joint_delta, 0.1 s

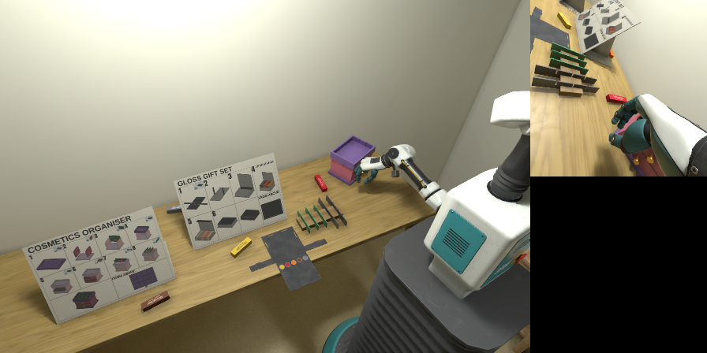R joints 19 10 86 39 -70 -46, 546 -203 884, 14 7 -99, 72 68 15, 14, tips 15 32 125, 24 61 125, 7 61 125, -10 40 67, -22 39 59. Torso joints 451. Base. Camera -210 706 1981, 63 -35 -69, -50 -87 -2

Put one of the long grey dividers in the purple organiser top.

R499502502502500500501t500500500i499501501m500500500r500500500l500500500 B493482535
